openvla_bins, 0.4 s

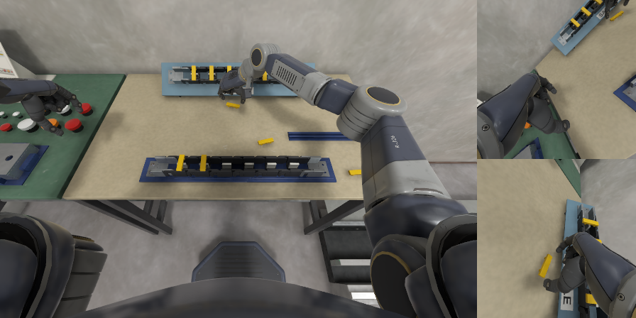R -23 -236 711, 7 30 95, -96 -24 15, 43, tips 15 7 124, 15 86 125, 7 43 75, -10 40 66, -21 39 59. L -436 -102 462, 0 53 85, -17 84 -52, 43, tips 16 -7 124, 14 -87 125, 6 -44 74, -10 -40 66, -21 -39 59. Base. Head 0 58. Camera 1371, 0 -53 -85

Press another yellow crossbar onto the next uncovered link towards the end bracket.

128 137 143 128 128 128 113 128 128 128 128 128 128 128 128 128 128 128 128 128 128 128 128 128 128 128 128 128 115 128 128 128 128 128 128 128 128 128 128 128 128 128 128 128 128 128 128 128 128
